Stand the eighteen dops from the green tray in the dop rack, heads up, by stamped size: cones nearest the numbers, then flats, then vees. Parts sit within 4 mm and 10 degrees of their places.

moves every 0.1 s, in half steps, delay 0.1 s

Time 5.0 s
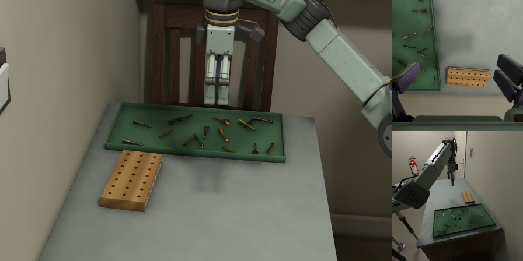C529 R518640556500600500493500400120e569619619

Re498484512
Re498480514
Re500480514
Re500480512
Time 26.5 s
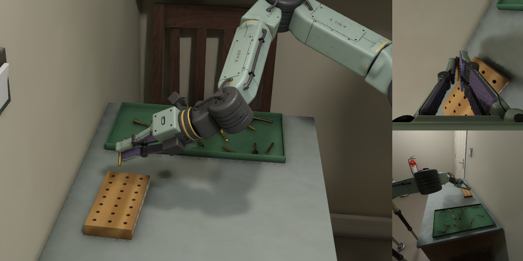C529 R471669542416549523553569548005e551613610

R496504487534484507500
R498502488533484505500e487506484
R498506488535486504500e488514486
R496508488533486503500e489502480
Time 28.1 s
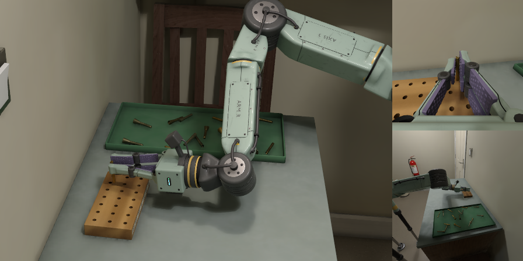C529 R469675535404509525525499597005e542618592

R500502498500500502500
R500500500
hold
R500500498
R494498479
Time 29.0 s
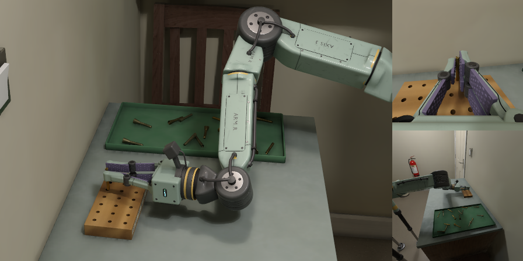C529 R466675523404507526526499597005e538623581

R490504439e489514445
R494506464
R498508486
R499506496
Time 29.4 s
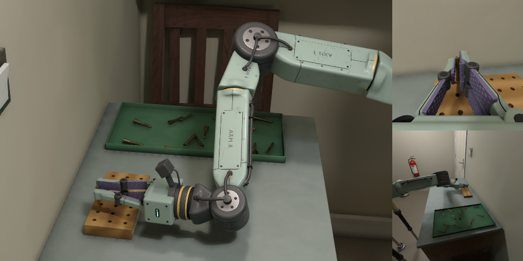C529 R464676512404507526526499597005e536625573

hold
hold
hold
R500504500
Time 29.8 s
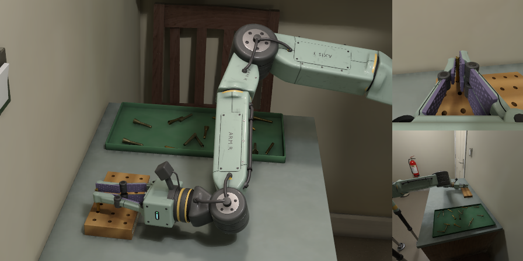C529 R464676512404507525525499597005e536626573

R498506500
hold
hold
hold
R498504500
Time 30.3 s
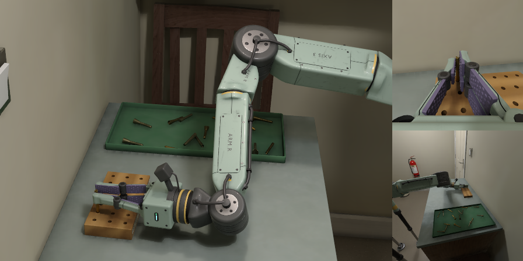C529 R464677512404507525525500597005e536626573

R498508502
hold
hold
R500500500
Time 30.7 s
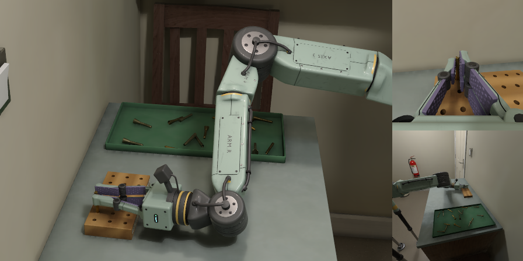C529 R463678512404507525525500597005e536627573

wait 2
R500504500
R500506498
R500508498
R500508500
R500506502
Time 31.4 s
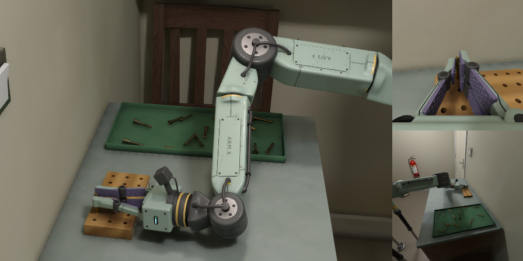C529 R463679512404507526526499597005e536628572

hold
hold
hold
R500500500500500500514
R500500500500500500506
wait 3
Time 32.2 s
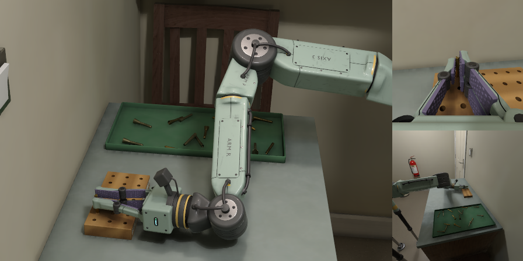C529 R463680512404507525525499597005e536628572

hold
hold
hold
hold
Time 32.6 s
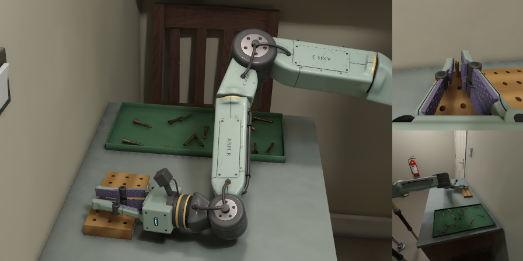C529 R463680512404507525525499597012e536628572

hold
hold
hold
hold
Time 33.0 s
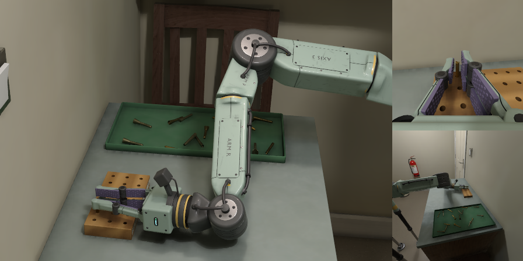C529 R463680512404507525525499597012e536628572

R513498496
R525494492
R527478492
R519464495
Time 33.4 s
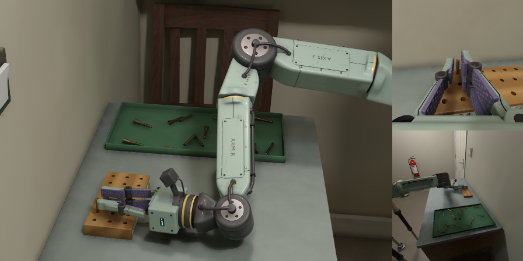C529 R468678511403507525525499597012e536627572

R512472498
R504490499
hold
hold
